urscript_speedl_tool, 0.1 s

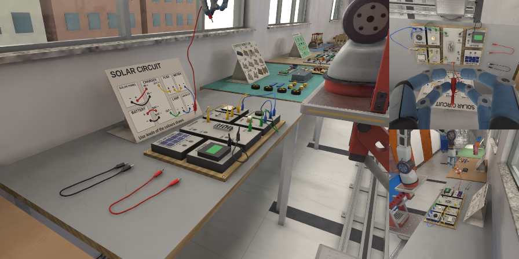R 65 -15 1011, 0 100 0, -49 0 -87, 22, tips 18 -20 130, 18 18 128, -18 10 144, -18 -13 145. Base. Camera 451, 0 37 93, 100 1 0

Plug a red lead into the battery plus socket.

speedl(in_tool([0.000, 0.000, 0.000, 0.00, 0.00, 0.00]), a=5)
rq_move(210)
set_thumb([0.000, 0.000, 0.000])
set_index([0.000, 0.000, 0.000])
set_middle([0.000, 0.000, 0.000])
set_ring([0.000, 0.000, 0.000])
set_base([0.000, 0.000, 0.00])
